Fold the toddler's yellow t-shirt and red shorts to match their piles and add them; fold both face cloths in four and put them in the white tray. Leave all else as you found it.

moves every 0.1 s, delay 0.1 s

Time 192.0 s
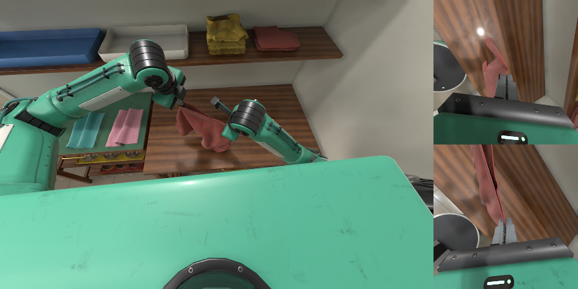C564 R509622330484587546535462585004e591630299 L463605342506592538533462587002e374583302

R507486507502487489500e517464533 L493505490503489499500
R507487509502488490500e513468527 L493506490504489499500
R506488510501488489500e510470525 L494507489504488500500
R505487510501487489500e508470523 L495506487503488500500
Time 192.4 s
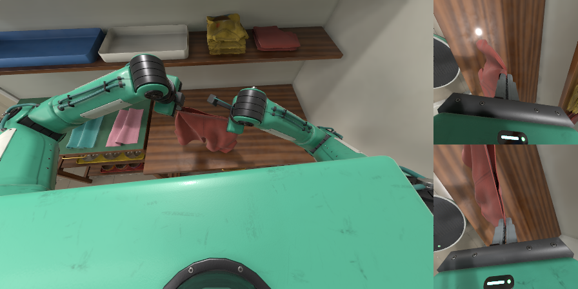C564 R511616334489588546512455589004e596616312 L461608338502590543517457589002e373586300

R504487510502487489500e506471521 L495507486503489500500
R503487510502488489500e505470521 L495508485503489501500
R503490508501492492500e504476515 L496505488502492501500
Re503488506 L497501494501496501500
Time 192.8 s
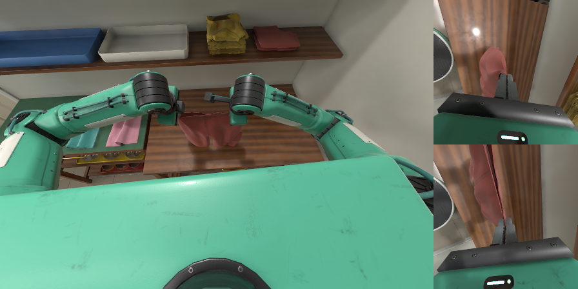C564 R512611338494588547491453588004e598604320 L460611333497588547504453588002e374589299

hold
hold
hold
hold
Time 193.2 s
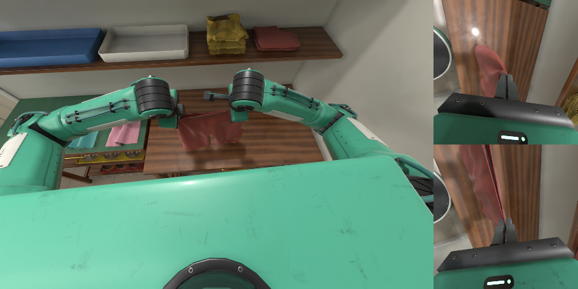C564 R512611339494588546490453588004e598603320 L460611332496588547503453588002e374590299

hold
hold
hold
hold
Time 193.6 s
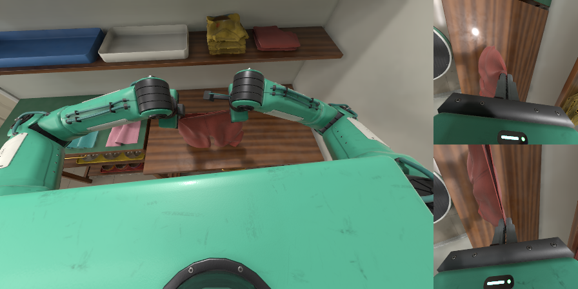C564 R512611339494588546490453588004e598603320 L460611332496588547503453588002e374590299

hold
hold
hold
hold
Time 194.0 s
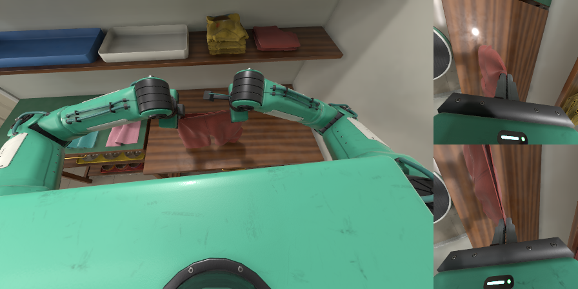C564 R512611339494588546490453588004e598603320 L460611332496588547503453588002e374590299

hold
B498500500
B488500500
B473500500
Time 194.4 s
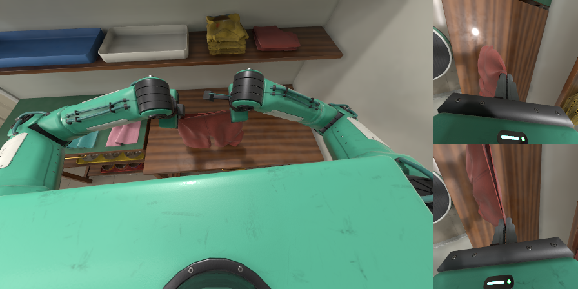C564 R512611338494589546490454588004e598603318 L460611332496588547503454588002e375589298

B458500500
B448500501
B442500501
B442500500
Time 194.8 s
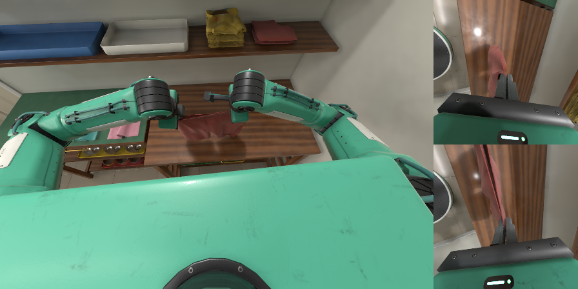C564 R512611338494588546490453588004e598603317 L460610331496588547503453588002e375590296

B447500500
B457500501
B470500501
B485500500
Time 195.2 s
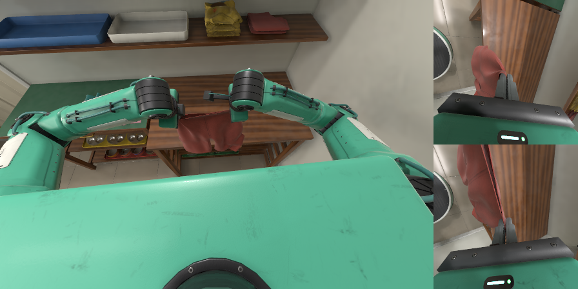C564 R512611339494588547490453588004e598604322 L460611333496588547503453588002e374590301

hold
hold
hold
hold
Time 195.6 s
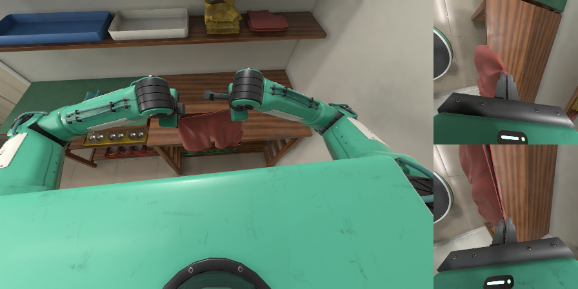C564 R512612339494589546490454588004e598603319 L460611333496588547503454588002e374590299

hold
L498499497
hold
hold
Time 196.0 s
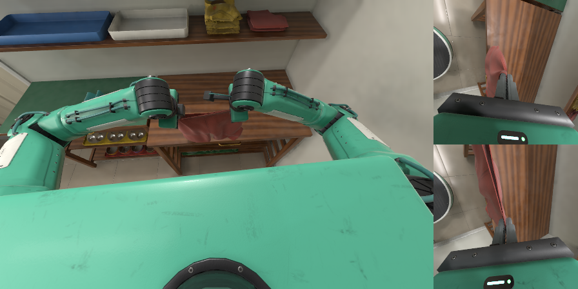C564 R512611339494588546490453588004e598603320 L460611332496588547503453588002e374590300

hold
hold
R500499498500500500500 L500499498500500500500
hold
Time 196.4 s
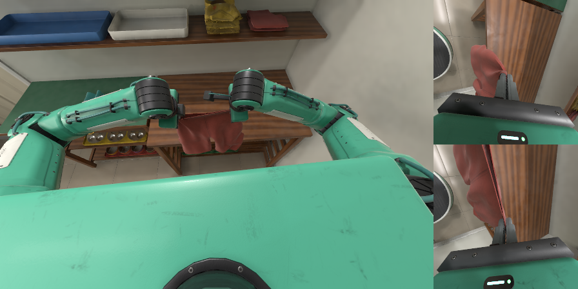C564 R512611339494588546490453588004e598603320 L460611332496588547503453588002e374590299

L499499499
R501503500 L499503499499500501500
R501516500496501499500e509493500 L498516500496500501500
R501529500492501499500e515486501 L498529501492499500500
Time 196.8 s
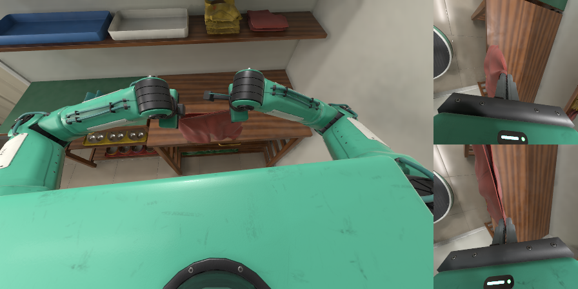C564 R512614339494590544489456589004e599602320 L461614333497589545503455589002e374591298

R501535501491501499500e517483501 L498535501490499500500
R502536501490500499500e514486500 L498536501490499500500
R502536501490500499500e509496497 L498535501490499500500
R501536501490501499500 L498536500490500500500
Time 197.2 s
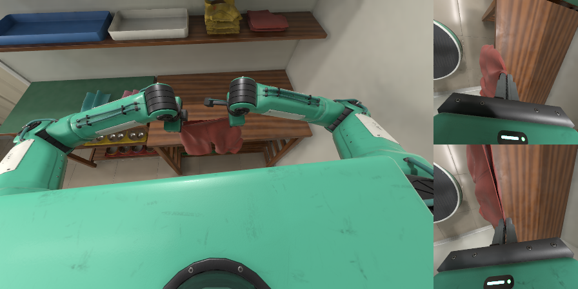C564 R512627339496594533489467594004e604598320 L461627333498594534501466594002e374597295

R501536501490501499500 L498536500490500500500
R500537500490501499500 L498536500490500500500
R500538499490500499500 L498537500489499500500e503510496
R500538500491500499500 L498536499489499500500
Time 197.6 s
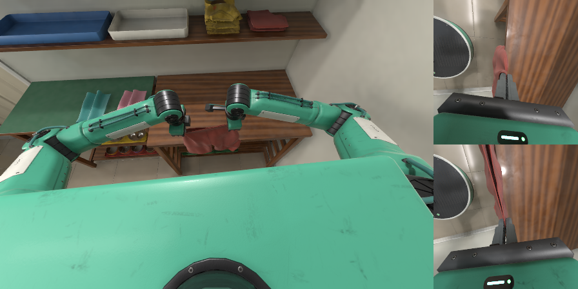C564 R512642340497598519489481598004e604603317 L460642334499598520500480598002e375602292

R500538500491501499500 L499536500490500500500
R501534500492501498500 L499533501491500500500
R501521499495500499500 L499521501
R500508499 L499506500498500500500
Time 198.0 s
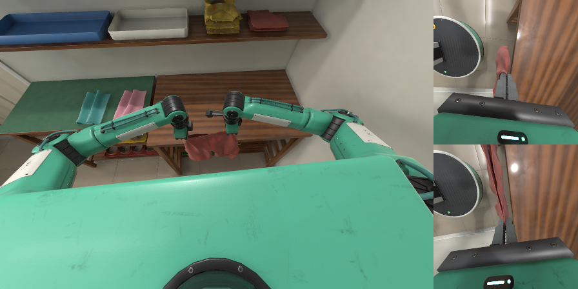C564 R512657340499600506489494599004e602607315 L460656335500600506499494600002e377607290

hold
L499499498
hold
hold
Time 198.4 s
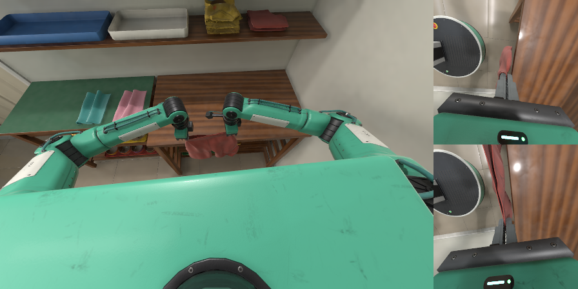C564 R512658340499600506489494599004e602607315 L460657335500600506499494600002e377607290

hold
hold
hold
hold
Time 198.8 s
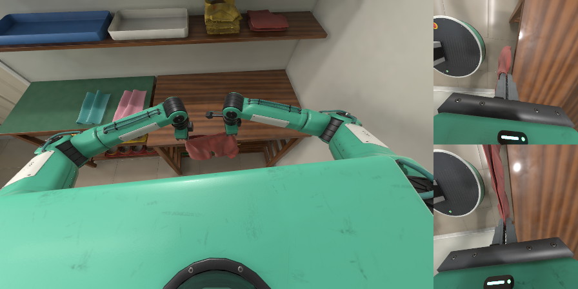C564 R512658340499600506489494599004e602607315 L460657335500600506499494600002e377607290

hold
hold
hold
hold
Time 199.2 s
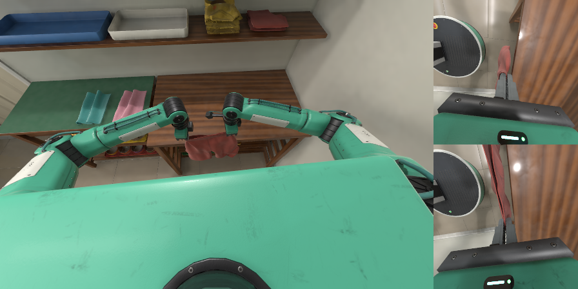C564 R512658340499600506489494599004e602607315 L460657335500600506499494600002e377607290

R501504499e499503501 L499503499e500501502
R501511499e499511501 L499511499e500509502
R501520499e499519500 L499519499e501518501
R500525499e499523499 L499524499e501522500
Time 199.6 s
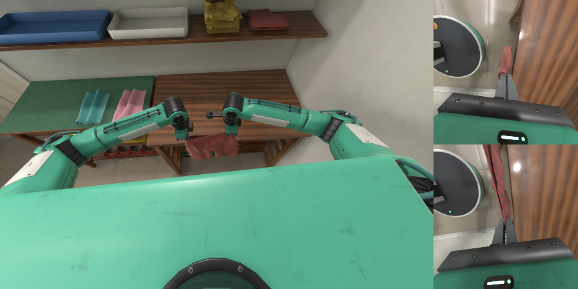C564 R512658341499600506489494599004e602608315 L460657335500600506499494600002e377608291

R500526498e498523499 L499525499e501522500
R501523498e499522500 L499522499e501521501
R501518499e499521501 L499516499e500520502
R500510499e499515502 L499509499e500514503
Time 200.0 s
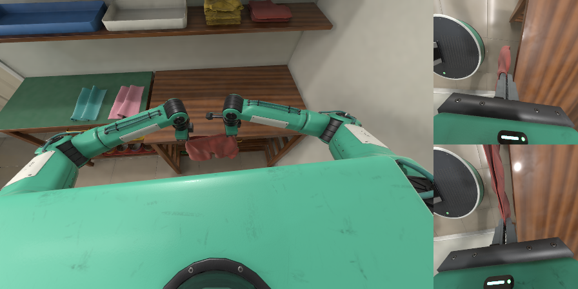C564 R512659340499600506489494599004e602607315 L461658335500600506499494600002e377607290

hold
hold
hold
hold
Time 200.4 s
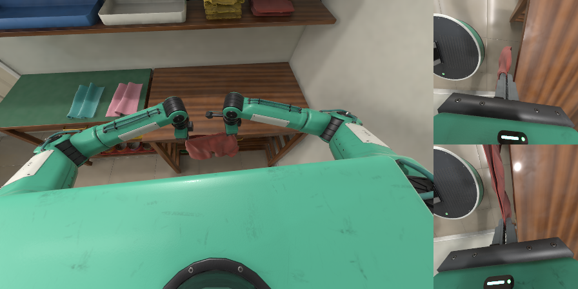C564 R512657340499600506489494599004e602607315 L461657335500600506499494600002e377606291

hold
hold
R501500499
hold
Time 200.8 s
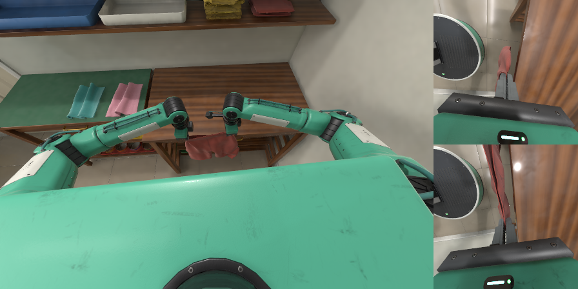C564 R512657340499600506489494599004e602607315 L461657335500600506499494600002e377606291

R505501500499501499500 L504500500498501501500
R515504501496501499500 L514503501496501501500
R523506503494500499500 L522506503494501500500
R525507504494500499500 L523507504493500500500
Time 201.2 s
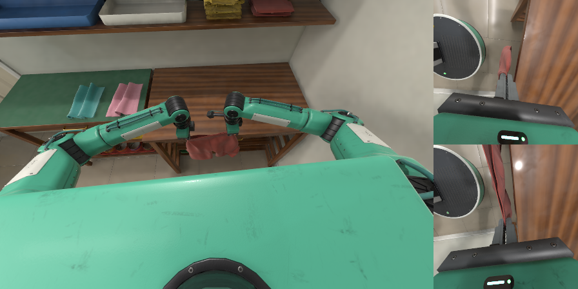C564 R517659341500600501489499599004e606606314 L466658336500600501500499600002e383608294

R522507504494501499500 L519506505493500500500
R515507504493501499500 L514505505493501500500
R509507505493500499500 L507505506493501500500
R503507506493500499500 L502505507493501500500
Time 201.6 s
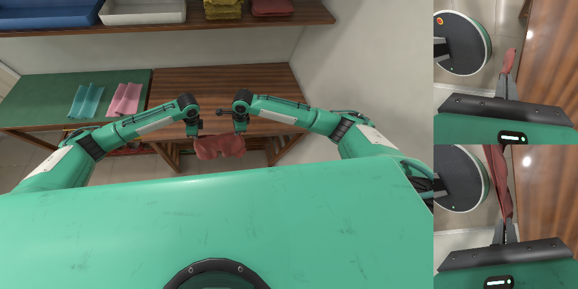C564 R523661343501600492490508599004e608604313 L472661338501600492500508600002e390610298

R499507508493500499500 L498505510493500499500
R498507511493500498500 L497505511492500499500
R498506514493501498500 L497506514492501500500
R498505517493501499500 L497506517493501500500
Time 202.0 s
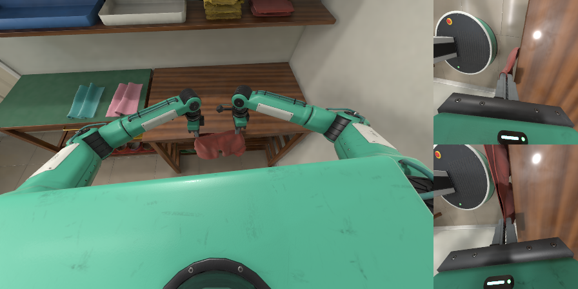C564 R523664347502598482489518598004e604605316 L472663342502598481500519598002e394610301

R498506520492500499500 L497506519493500499500e515494512
R497507522493500499500 L496506521492500499500
R497507523493500499500 L496505524492501499500
R498507525493500499500 L495505526493501500500
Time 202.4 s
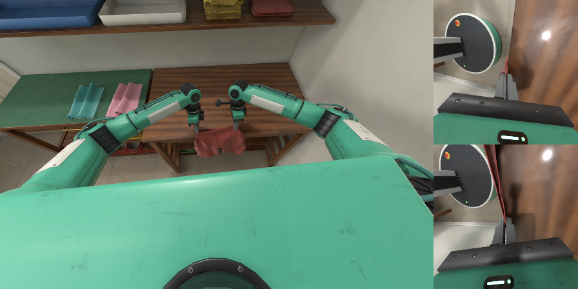C564 R522667358503595469490531595004e595605320 L471667352503595469500531595002e401608305

R498506528493500499500 L495505528493500500500
R497507530493500499500 L496506530493500500500
R497505525495500498500 L497505525494501499500
R499503513 L497502513497501500500
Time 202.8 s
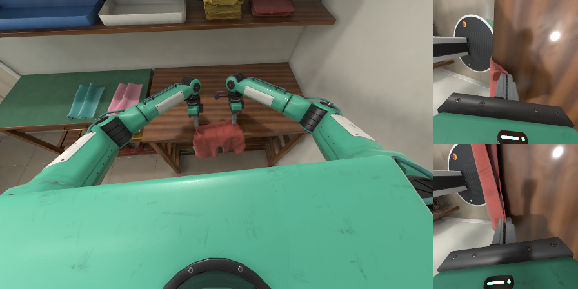C564 R520670369504591459490541591004e583603325 L470670364504591460501540591002e413605311

R500501503500500499500
L499498498
hold
hold
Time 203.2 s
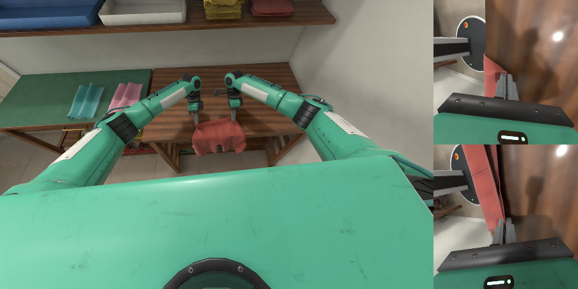C564 R520670370505591459490541591004e581603326 L469670365504591459501541591002e414604312

hold
B503500500
B511500500
B521500500
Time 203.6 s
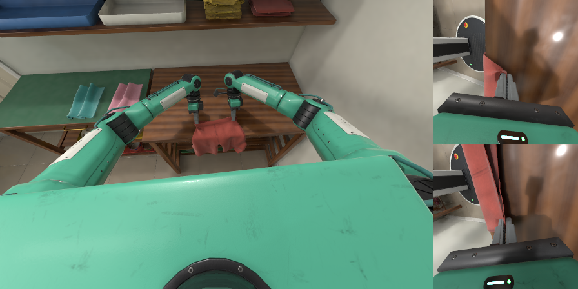C564 R520669371505591460490541591004e581603327 L469669365504591460501540591002e414604313

R500502501 B531500500
B539500500
B546500500
B549500500
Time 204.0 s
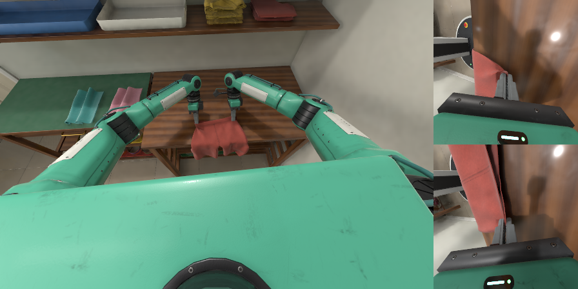C564 R520670371505591459490541591004e581603327 L469670365504591459500541591002e414604312

B550500500
L499498498 B550500500
B547500500
B541500500
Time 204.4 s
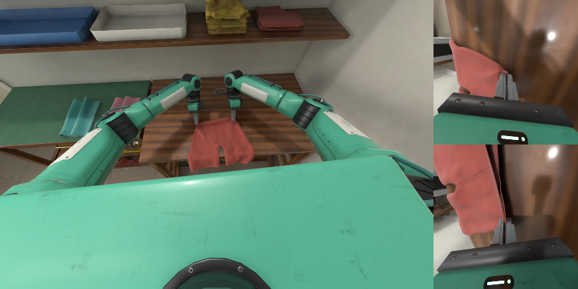C564 R520670370505591459490541591004e581603328 L469670365504591459501541591002e414604314

B534500500
B526500500
B516500500
hold
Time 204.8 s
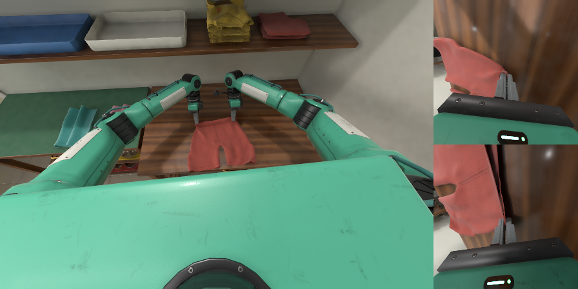C564 R520670370505591459490541591004e582603325 L469670364504591459501541591002e414604311

hold
hold
hold
hold
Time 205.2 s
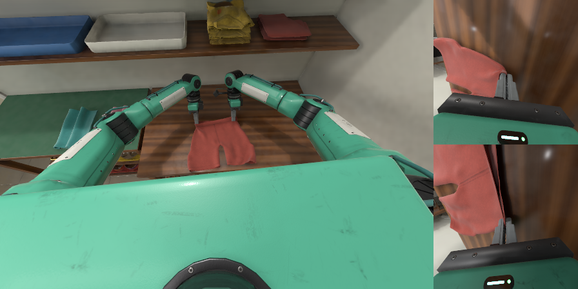C564 R520669370505591459490541591004e581603327 L469670365504591460501540591002e414604312

hold
hold
hold
R500499499500500500500 L500499499500500500500
